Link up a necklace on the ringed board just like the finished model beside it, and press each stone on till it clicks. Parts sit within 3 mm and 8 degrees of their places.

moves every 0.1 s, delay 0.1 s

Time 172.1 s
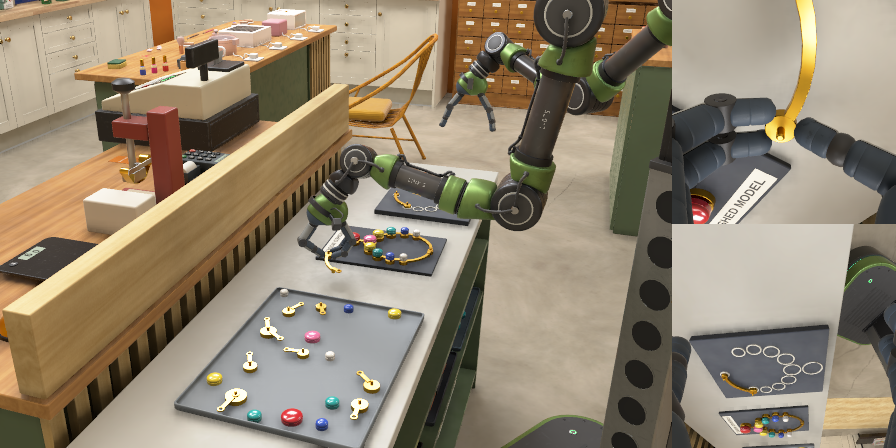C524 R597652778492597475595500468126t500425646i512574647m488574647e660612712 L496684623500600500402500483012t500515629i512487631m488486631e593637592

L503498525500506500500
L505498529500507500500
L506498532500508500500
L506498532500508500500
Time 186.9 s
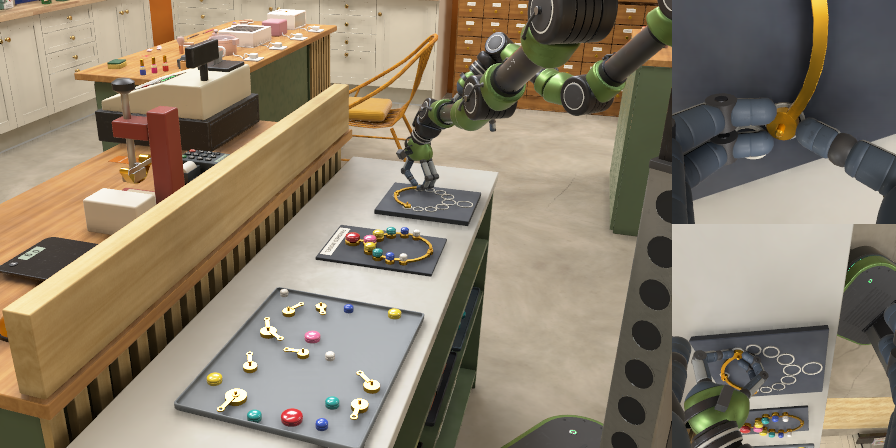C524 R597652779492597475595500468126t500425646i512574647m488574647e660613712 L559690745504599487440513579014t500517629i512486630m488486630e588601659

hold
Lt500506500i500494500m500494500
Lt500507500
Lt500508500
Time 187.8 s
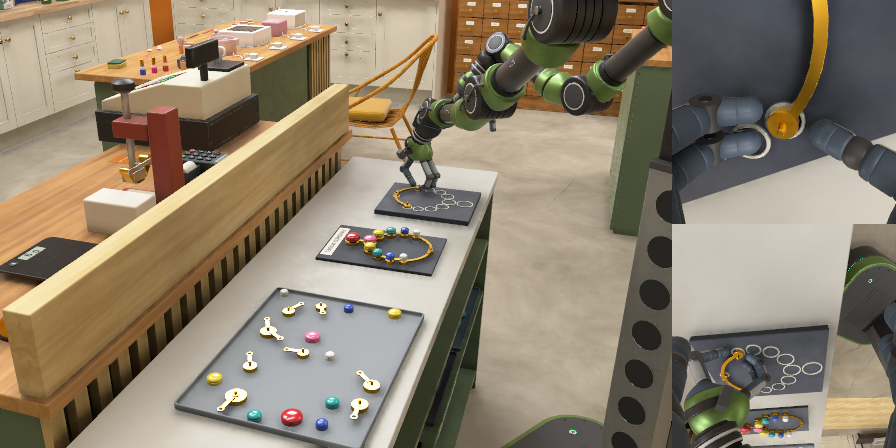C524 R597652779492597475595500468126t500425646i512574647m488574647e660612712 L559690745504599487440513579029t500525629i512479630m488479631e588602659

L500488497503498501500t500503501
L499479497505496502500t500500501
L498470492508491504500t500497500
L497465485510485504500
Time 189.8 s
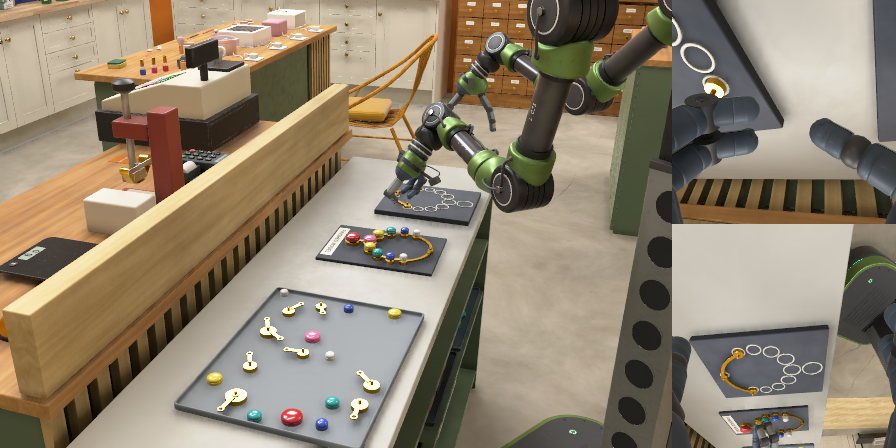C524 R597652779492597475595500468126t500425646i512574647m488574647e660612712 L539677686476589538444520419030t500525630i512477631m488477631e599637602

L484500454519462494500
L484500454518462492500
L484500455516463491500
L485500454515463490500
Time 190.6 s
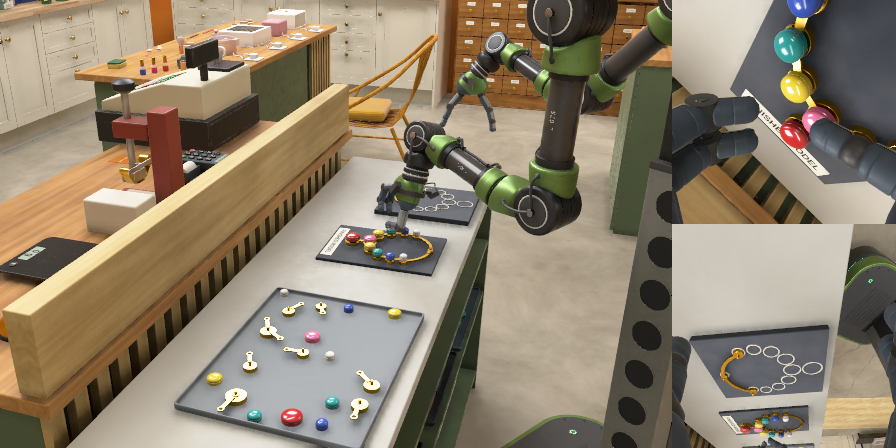C524 R597652779492597475595500468126t500425646i512574647m488574647e660612712 L529677657457580541526555420030t500525630i512477631m488477631e607638586

L485500453514464490500
L486499454514463490500
L486499454514463490500
L485500454515463491500
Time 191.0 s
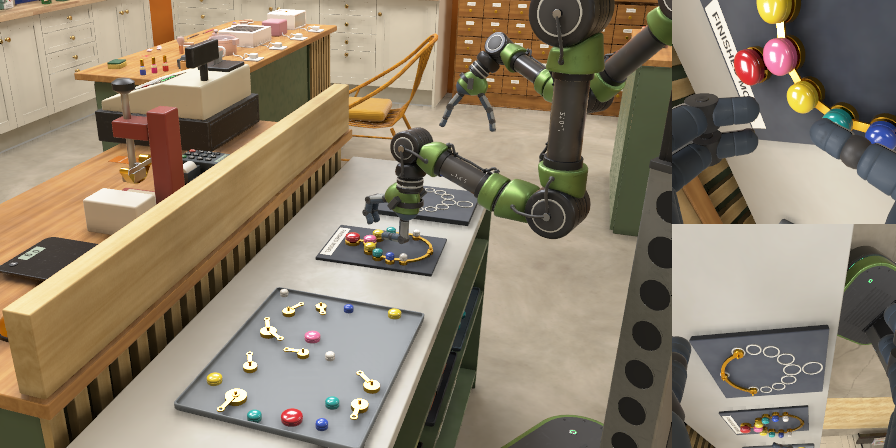C524 R597652779492597475595500468126t500425646i512574647m488574647e660612712 L523677641450580534562560451030t500525630i512477631m488477631e611638583

L484501454515463491500
L484500454515463492500
L484500454515463492500
L485499454515463493500
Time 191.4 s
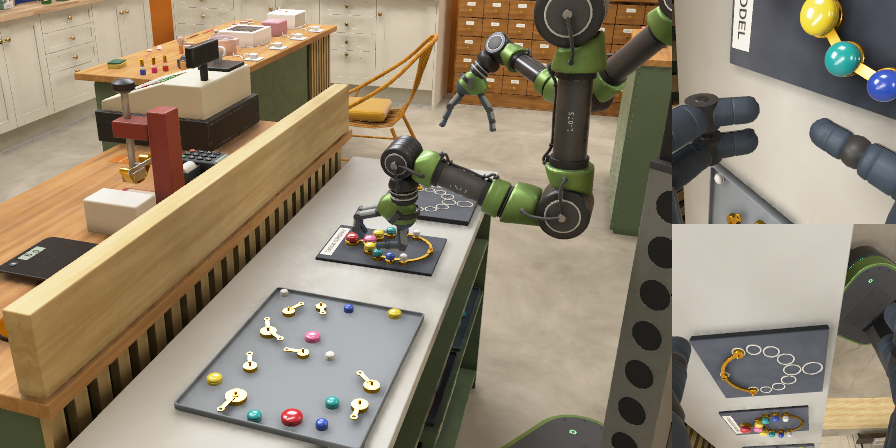C524 R597652779492597475595500468126t500425646i512574647m488574647e660612712 L517677623445580524582557500030t500525630i512477631m488477631e614637584

L484500454514463493500
L483500452514463494500
L479500446512464494500
L477501439510465495500
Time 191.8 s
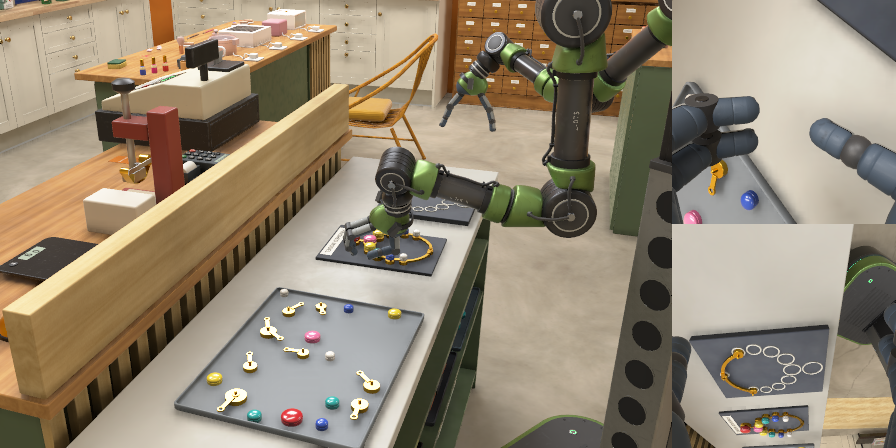C524 R597652779492597475595500468126t500425646i512574647m488574647e660612712 L512677609443581515578547540030t500525630i512477631m488477631e614637587

L474501432508466495500
L474500428507467494500
L474500427507468494500
L475500427507468494500
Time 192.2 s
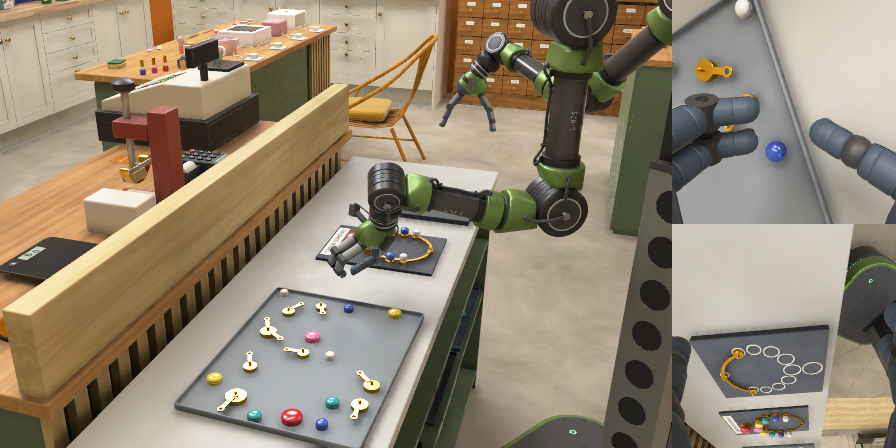C524 R597652779492597475595500468126t500425646i512574647m488574647e660612712 L503678585446584501558536573030t500525630i512477631m488477631e605638587

L475501428508468494500
L475500429508468493500
L474500430510468486500
L474502431512469478500
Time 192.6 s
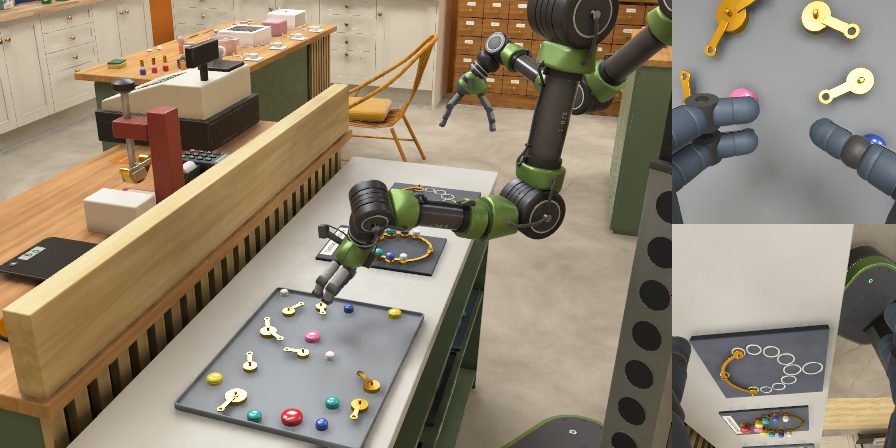C524 R597652778492597475595500468126t500425646i512574647m488574647e660612712 L494679560455589491528524593030t500525630i512477631m488477631e590636580

L476509440513474473500
L481517453512480473500
L489522472509488477500
L495522487506494482500
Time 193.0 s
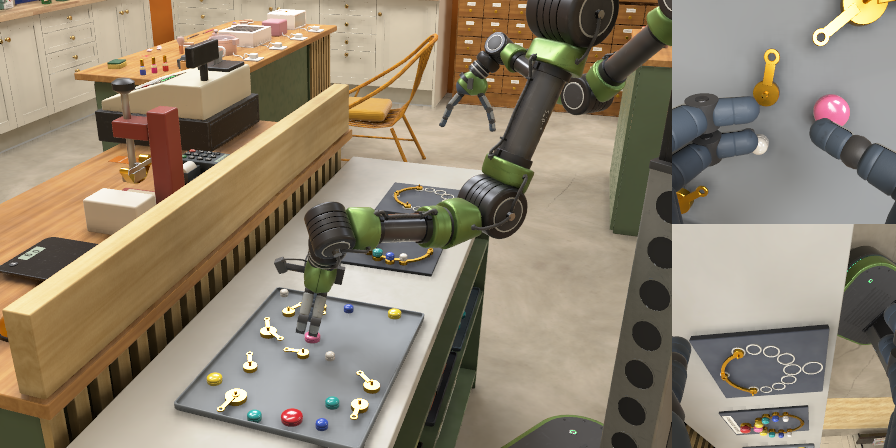C524 R597652778492597475595500468126t500425646i512574647m488574647e660612712 L486684539490599497502503600030t500525630i512477631m488477631e567627565

L500516497504498489500
L501508500
hold
hold
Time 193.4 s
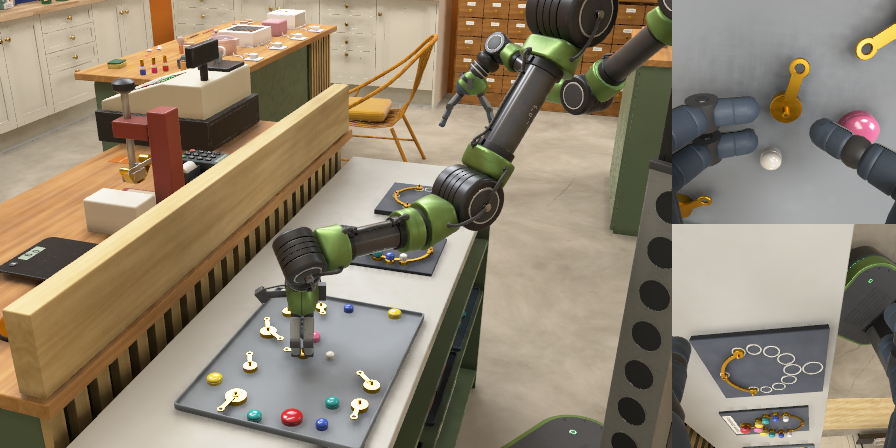C524 R597652778492597475595500468126t500425646i512574647m488574647e660612712 L486688539500600501500499600030t500525630i512477631m488477631e561623562

hold
L501500500
L501500500
L501502500
L501504501
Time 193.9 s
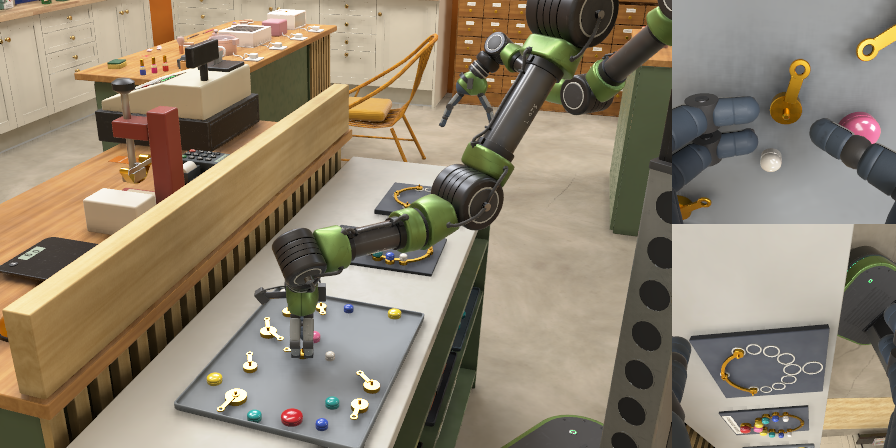C524 R597652778492597475595500468126t500425646i512574647m488574647e660612712 L486689538500600501500499600030t500525630i512477631m488477631e561623562

L500505501
L500505501
L500505501
L500506501
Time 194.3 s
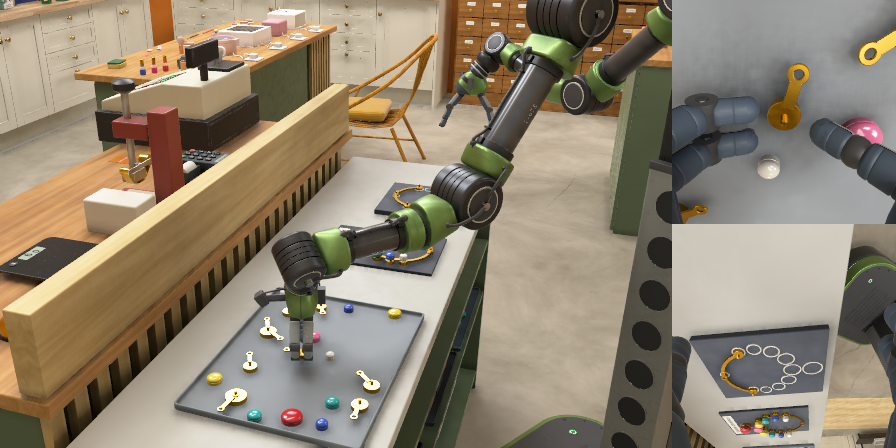C524 R597652778492597475595500468126t500425646i512574647m488574647e660612712 L485691539500600501500499600030t500525630i512477631m488477631e560622562

L500505501
L500504500
L501503500
L501502499
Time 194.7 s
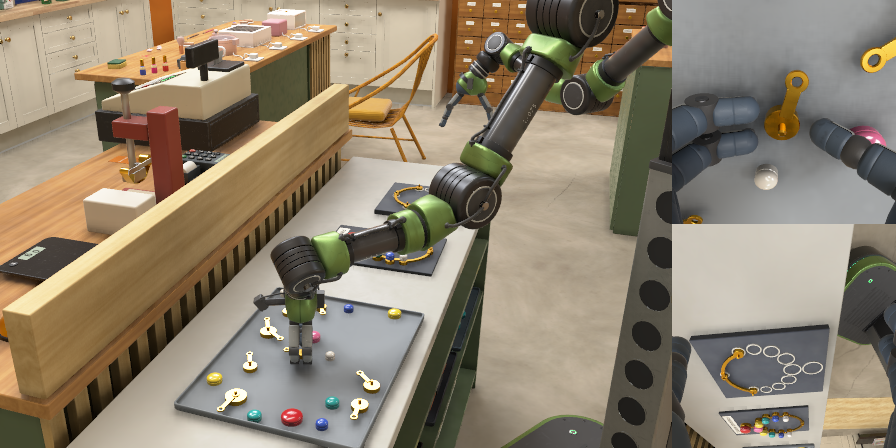C524 R597652778492597475595500468126t500425646i512574647m488574647e660612712 L485693539500600501500499600030t500525630i512477631m488477631e560622562

L501501499
L501500500
L501500500
L501501500
L501501500
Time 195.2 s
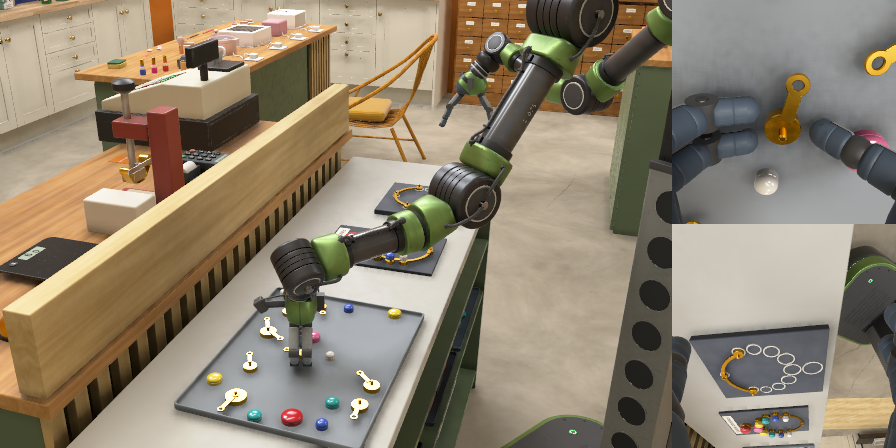C524 R597652778492597475595500468126t500425646i512574647m488574647e660612712 L485694539500600501500499600030t500524629i512477631m488477631e560622562

L501499500
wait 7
L501500500t500499500i500501500m500501500
Lt500495500i500505500m500505500
hold
Lt500495500i500505500m500505500
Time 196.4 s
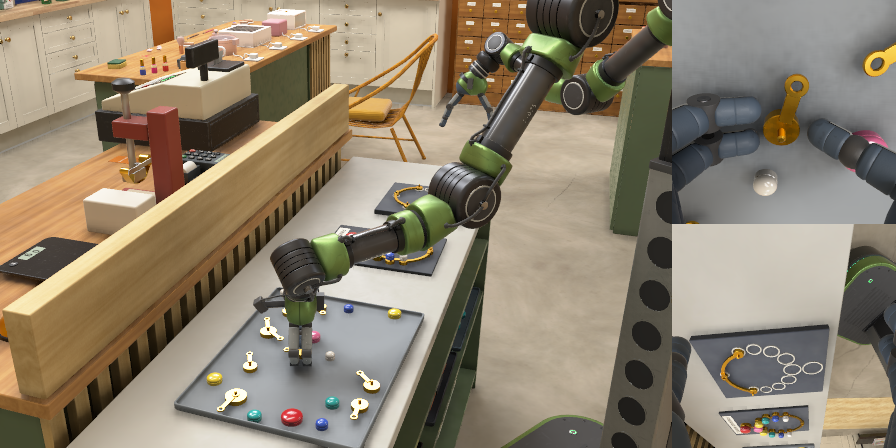C524 R597652778492597475595500468126t500425646i512574647m488574647e660612712 L485694539500600501500499600022t500520629i512481631m488481631e560622562

Lt500496500i500505500m500505500
Lt500496500i500505500m500505500
Lt500496501i500505500m500505500
Lt500501501i500505500m500500499
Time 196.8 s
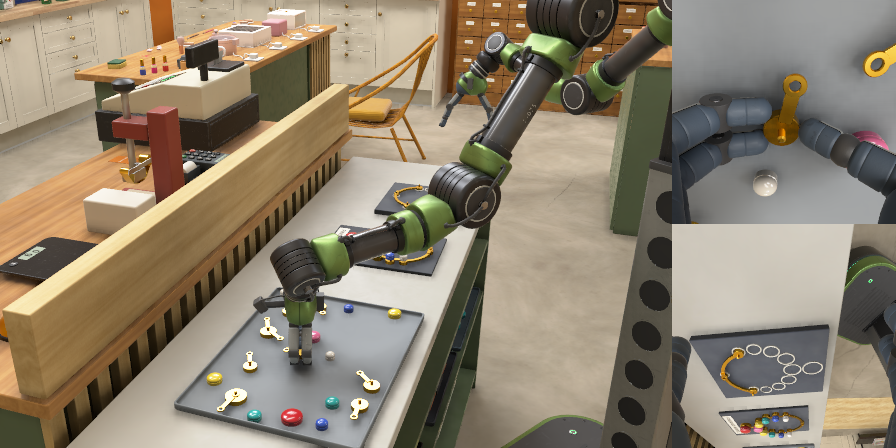C524 R597652778492597475595500468126t500425646i512574647m488574647e660612712 L485694539500600501500499600015t500517630i512486631m488484631e560622562

Li500505500m500499499
Lt500498499i500501499m500502499
Lt500495498i500501499m500504499
Li500501498
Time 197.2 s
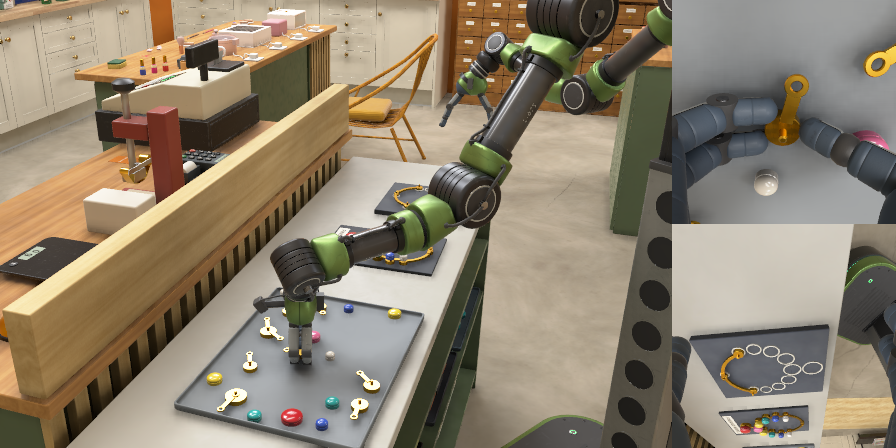C524 R597652778492597475595500468126t500425646i512574647m488574647e660612712 L485694539500600501500499600014t500517629i512487631m488484631e560622562

hold
hold
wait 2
L501499499
L501497499
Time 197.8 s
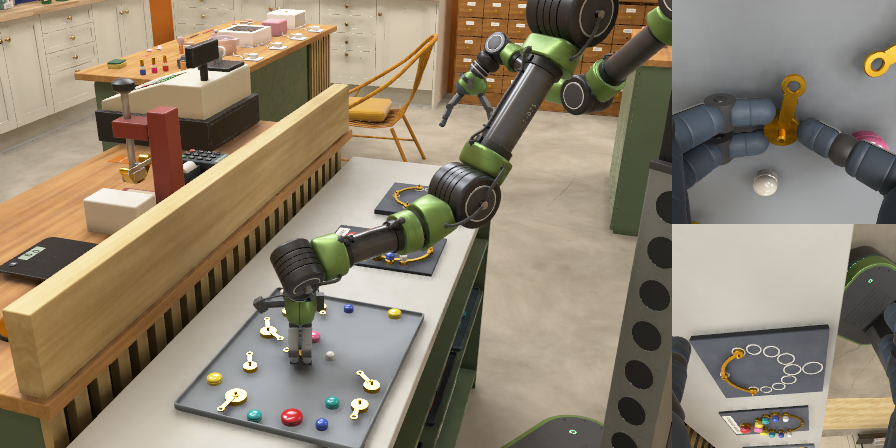C524 R597652778492597475595500468126t500425646i512574647m488574647e660612712 L485694539500600501500499600014t500516629i512486630m488484631e560622562

L501495499
L501492499
L502490500
L502489500
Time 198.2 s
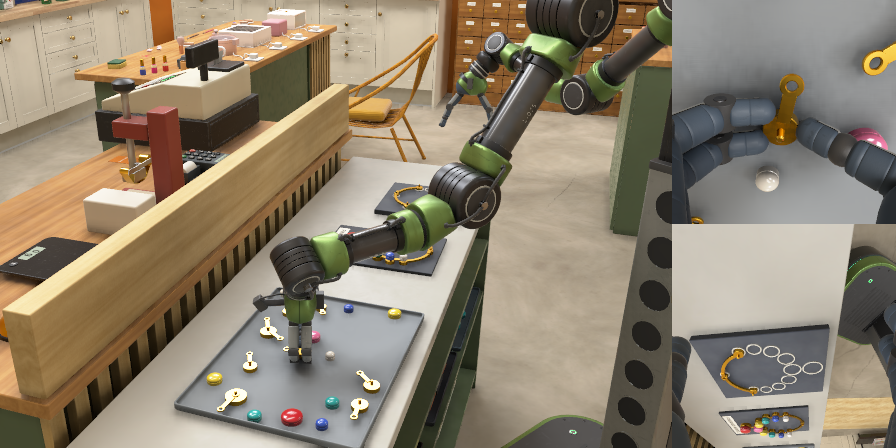C524 R597652778492597475595500468126t500425646i512574647m488574647e660612712 L485692539500600501500499600014t500516629i512486630m488483631e560622562

L502489500t500497499m500505498
L501490500
L501492500
L501493500
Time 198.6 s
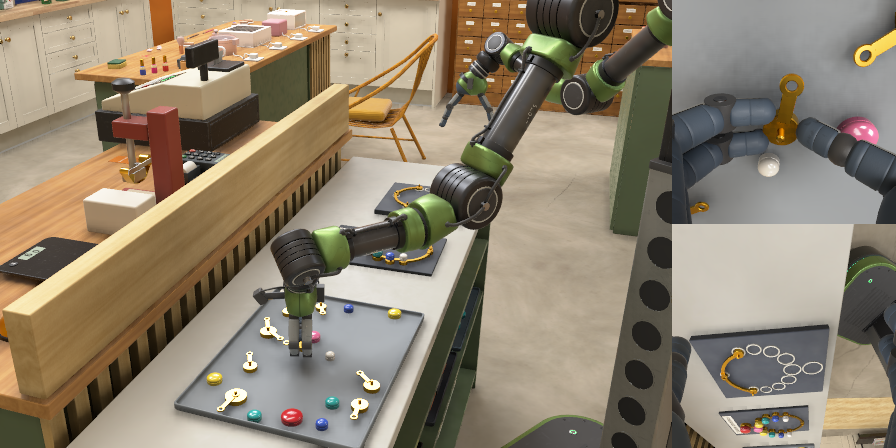C524 R597652778492597475595500468126t500425646i512574647m488574647e660612712 L485689539500600501500499600014t500516629i512486630m488484631e560622562

hold
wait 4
L502499501
L502499502
hold
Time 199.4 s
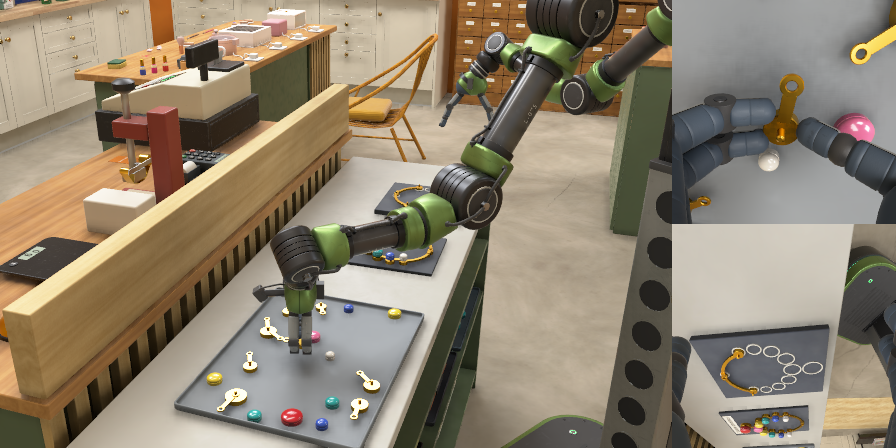C524 R597652778492597475595500468126t500425646i512574647m488574647e660612712 L485688539500600501500499600014t500516629i512486630m488484631e561623562

hold
hold
L502499501
L502498502
L503495506
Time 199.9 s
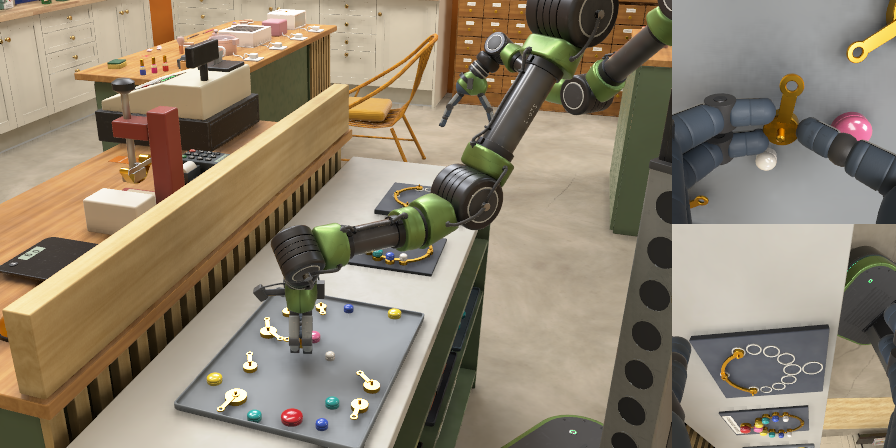C524 R597652778492597475595500468126t500425646i512574647m488574647e660612712 L485688540500600501500499600014t500516629i512486630m488484631e561623563

L505491510499500501500t500497499i500502500m500505497
L507488516499500502500
L510485522499500503500
L513486530499500503500
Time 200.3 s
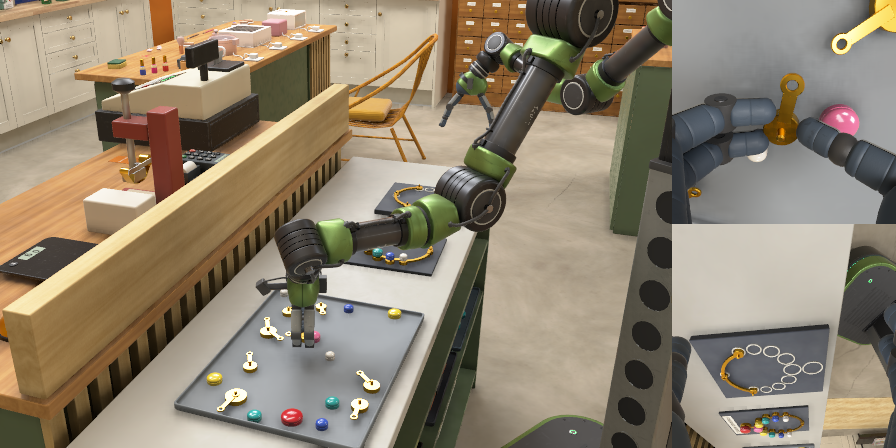C524 R597652778492597475595500468126t500425646i512574647m488574647e660612712 L487685543498600500500500600014t500516630i512487631m488484631e565626566

L515487537499501503500
L518491543500501502500
L519495545
L520498546
